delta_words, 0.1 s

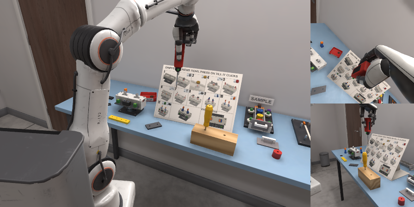R 117 213 919, 2 100 2, 18 -2 98, 36, tips 19 37 176, 33 92 178, 9 95 178, -15 61 79, -31 59 72. Base. Camera 1391, 1 46 89, 100 -2 0

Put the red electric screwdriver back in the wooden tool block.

R right 40 down 2 near 35 cw 3 close 15t502538487i498480494m499484494r500500500l501500500 B500500500
